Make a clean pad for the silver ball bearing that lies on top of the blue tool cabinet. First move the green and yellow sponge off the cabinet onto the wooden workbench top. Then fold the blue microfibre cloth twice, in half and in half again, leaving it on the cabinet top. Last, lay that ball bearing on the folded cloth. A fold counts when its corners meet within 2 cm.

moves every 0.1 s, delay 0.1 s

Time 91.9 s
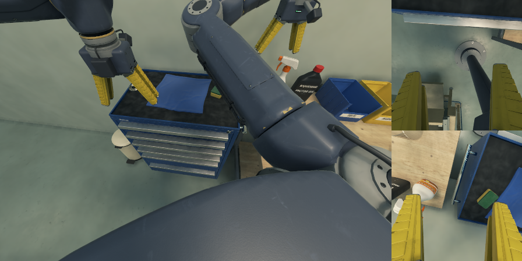C554 R581561394500600500400500497110e507532361 L454569329500600500600500504110e377510290

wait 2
R501499500
R502498500500501499500
R504497500500502498500
R505496500500503498500
R506494501501504497500
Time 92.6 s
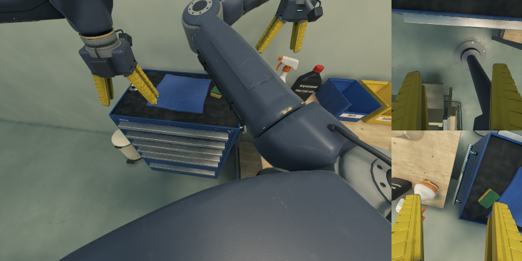C554 R582560394502600500400502499110e508532361 L454569329500600500600500503110e377510290

R507493501501505496500
R508492501501506496500
R509490500501506495500
R510489500501507494500
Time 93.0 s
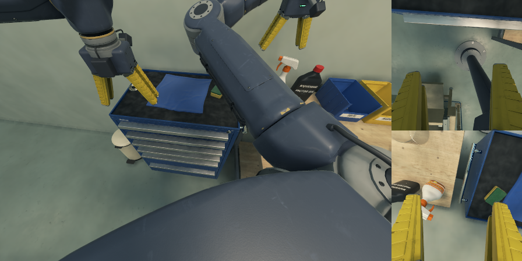C554 R586556394508600501401507507110e510534362 L454569329500600500600500503110e377510290

R511488501502507494500
R512486501502508493500
R512484500502509493500
R511484500502510492500
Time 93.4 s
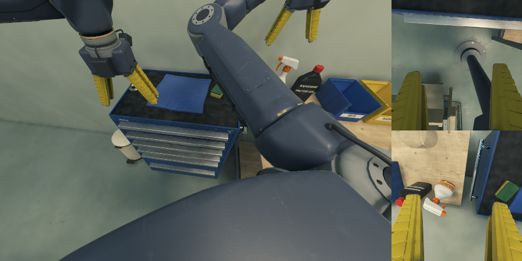C554 R591550394518598502403517519110e513537364 L454569329500600500600500503110e377510290

R512483500503510491500
R511481501503511490500
R510479501503511489500
R509479501504511489500
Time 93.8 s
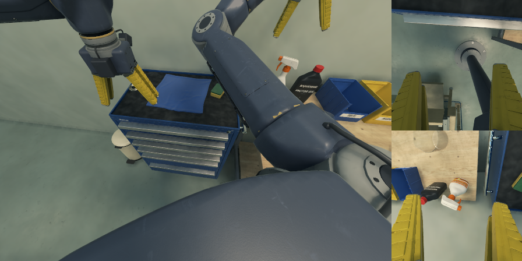C554 R595542395532595502411529535110e516541366 L454569329500600500600500503110e377510290

R508478500505512488500
R506477500505512487500
R505476501505512487500
R503476502506512486500
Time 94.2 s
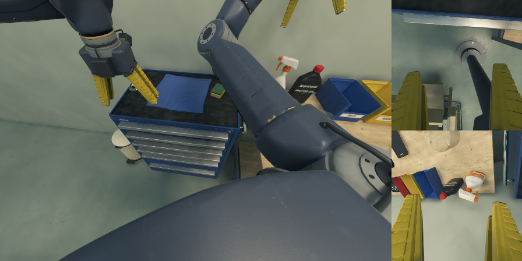C554 R598532395549587502425541552110e521547368 L454569329500600500600500503110e377510290

R501476502506513485500
R497477503507512485500
R495477503507512484500
R492477503508512483500
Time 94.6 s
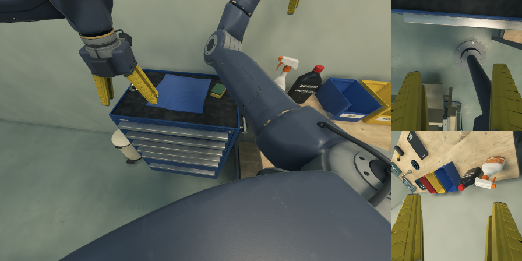C554 R598522396567574499447549569110e526554370 L454569329500600500600500503110e377510290

R490478504508512482500
R487479502508512480500
R486479497509513479500
R484477489509516477500e521519502
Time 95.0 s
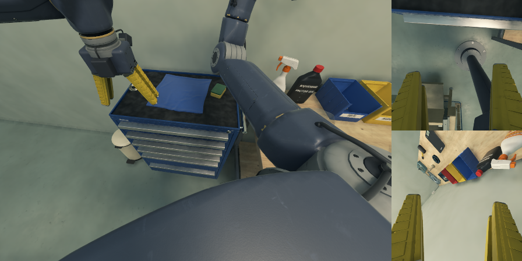C554 R593512397585552493476550583110e533562371 L454569329500600500600500503110e377510290

R481474475510521475500e523516502
R477472461510525475500e522513502
R475474452509526477500e519509501
R472477448508527479500e518506501
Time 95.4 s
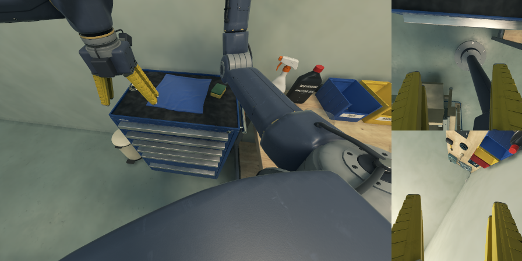C554 R584500384593522469521537590110e542568372 L454569329500600500600500503110e377510290

R468482447508528482500e517503501
R464487447507529485500e516501501
R460492447505530488500e517501501
R455498449502531492500e519501501
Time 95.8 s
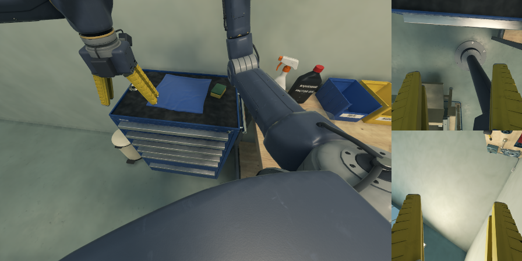C554 R569493361577505436562516576110e549569372 L454569329500600500600500503110e377510290

R449504452500533498500e522501500
R443511457499535506500e525501500
R442517466498535514500e528501499
R446521476500532521500e529501499
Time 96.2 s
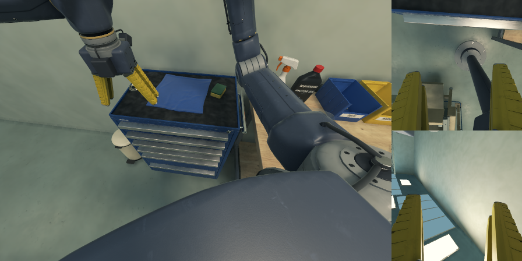C554 R546496342540504408590517540110e559570372 L454569329500600500600500503110e377510290

R451524485503529525500e529500498
R456525493506526527500e528499497
R460525500510523528500e527498497
R463526505513520529500e526498497
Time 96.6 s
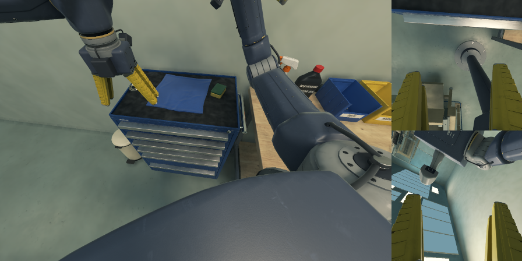C554 R526507336498514401587549505110e570570371 L454569329500600500600500503110e377510290

R465528509516518529500e526498496
R468529514519516528500e526498495
R472530519523514527500e526498495
R475530523526512525500e525498494
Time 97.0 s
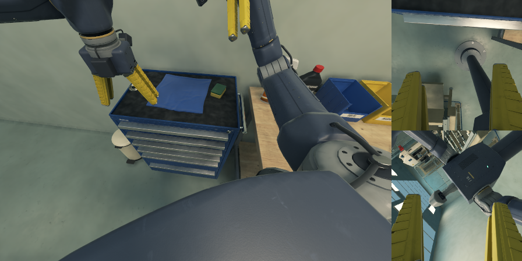C554 R511520341466529411560580503110e580570369 L454569329500600500600500503110e377510290

R478531526528510524500e525498494
R482531529530508522500e525498493
R486530532532506520500e524498493
R489529534534504517500e523497493
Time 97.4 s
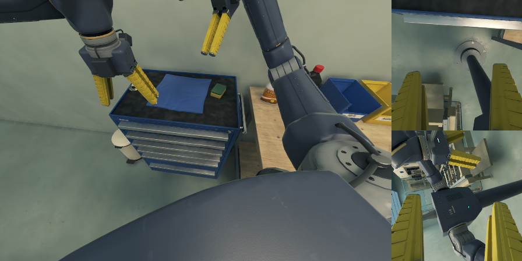C554 R502534353443546432533589532110e590570367 L454569329500600500600500503110e377510290

R493528536536502515500
R498527537537500513500
R502525537537499510500
R504522536538497507500
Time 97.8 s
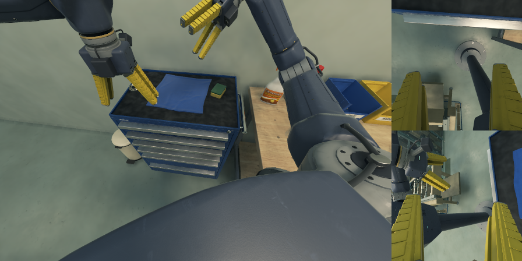C554 R499547368431560461517567573110e599569363 L454569329500600500600500503110e377510290

R507519535538494504500
R510516532537493500500
R513513530537492498500
R515509526536490495500
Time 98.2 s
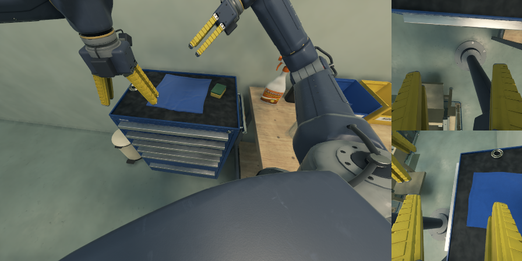C554 R503555383430571490506519598110e607566360 L454569329500600500600500503110e377510290

R516505521534488492500e514488494
R517501516532487489500e512486495
R518496510530487486500e511481495
R519491504528487484500e510477495
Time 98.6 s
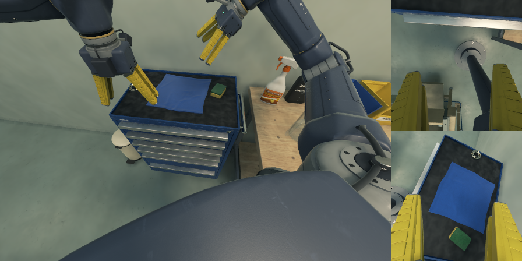C554 R510557391439578516486470594110e613559357 L454569329500600500600500503110e377510290

R518488499524488484500e508476496
R517487496520490484500e507477496
R516487494517492485500e505478496
R515487493514493486500
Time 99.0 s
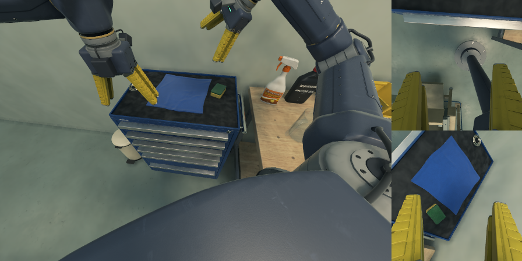C554 R518552391454582535461446575110e617549355 L454569329500600500600500503110e377510290

R515487492512494487500
R515487492511494487500
R514488493511495488500
R514489493510495488500
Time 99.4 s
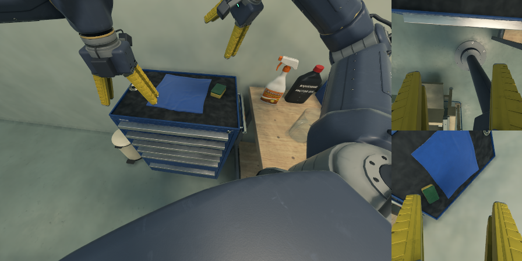C554 R524547388466582547443443559110e619541353 L454569329500600500600500503110e377510290

R514489493509496489500
R513489493508497490500e503488496
R513491493507497490500e503490496
R512491494507497490500e504489495
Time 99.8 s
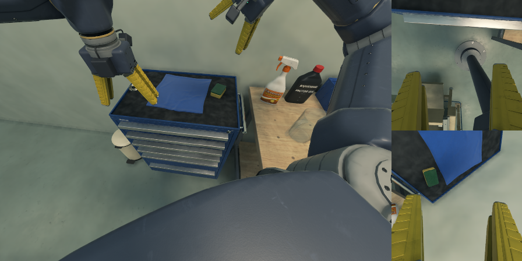C554 R530542385475579556431445547110e621535351 L454569329500600500600500503110e377510290

R511491494507497491500
R511492494506498492500
R510493495505498493500
R509494495504498493500
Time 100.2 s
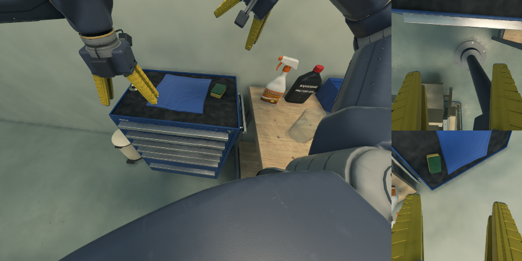C554 R535538382483576563423450539110e623531348 L454569329500600500600500503110e377510290

R508495495504499494500
R508495496504499495500
R507496496503499495500
R506496496503499496500
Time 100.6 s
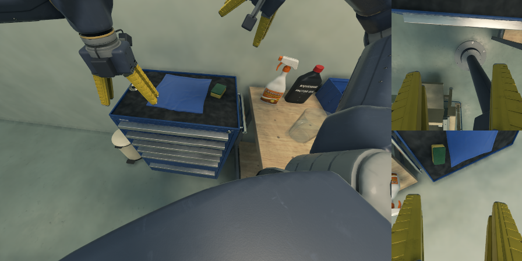C554 R539536380488573567418455534110e625528346 L454569329500600500600500503110e377510290

R504496497502499496500
R504497498502499497500
R503498498501500498500e500500500
R503499499501500498500
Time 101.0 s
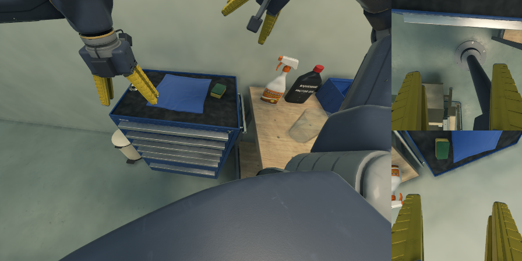C554 R541535379490571570415458531110e626526345 L454569329500600500600500503110e377510290

R501499499
hold
hold
hold
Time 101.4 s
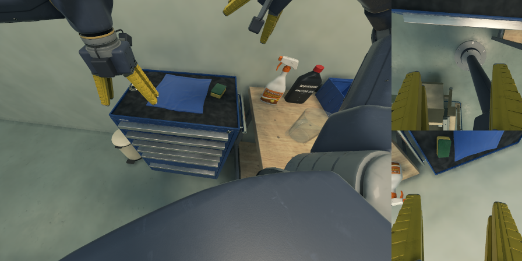C554 R541534378491571570414459531110e625526345 L454569329500600500600500503110e377510290

R500510507495500499485
R499521514490500499500e500505502
R498532521485500498500e497508505
R498538524481500498500
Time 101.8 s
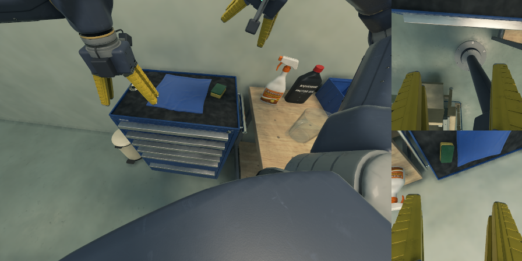C554 R541542384493580560414465536107e625528346 L454569329500600500600500503110e377510290

R498542525478500498500
R497545526478500498500
R497546525477500497500
R498546525476500497500
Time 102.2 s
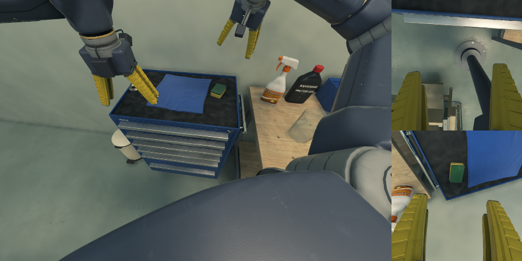C554 R540562395497596529413483545095e619534353 L454569329500600500600500503110e377510290

R498547524477500498500
R497547523480500498500
R498547523488500498500
R498546523
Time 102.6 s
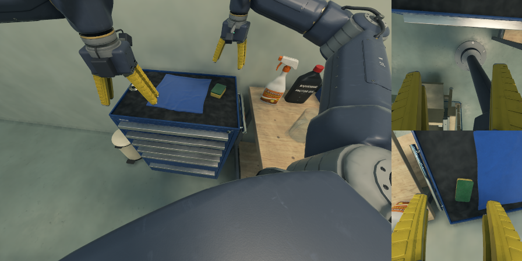C554 R539582405500600499412501548095e609541359 L454569329500600500600500503110e377510290

R499545521
R498545520e494527505
R498540516
R499533512
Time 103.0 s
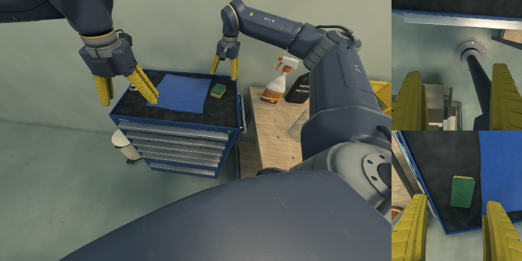C554 R538602414501600499412501548095e605551362 L454569329500600500600500503110e377510290

R499525509
R499519507
R499511504
hold
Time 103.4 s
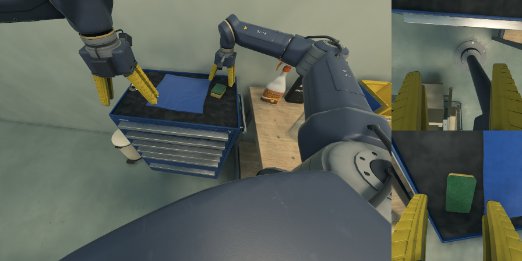C554 R538610417501600500412501548095e604555363 L454569329500600500600500503110e377510290

hold
hold
R500512500
R500524501
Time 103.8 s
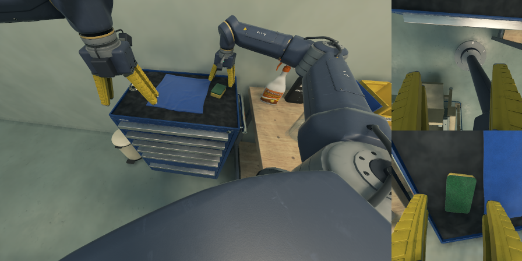C554 R538614417501600500412500548095e604556363 L454569329500600500600500503110e377510291

R499532502
R499532503500501500500
R500527502
R501519502
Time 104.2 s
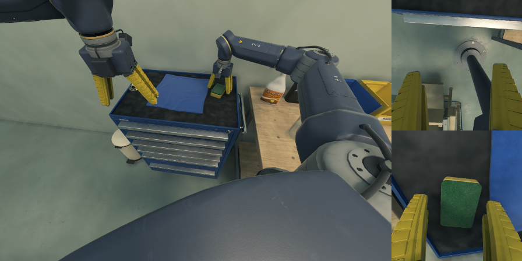C554 R537625418501600500413501549095e603563363 L454569329500600500600500503110e377510290

R501510500
hold
hold
hold
R500500500500500500460
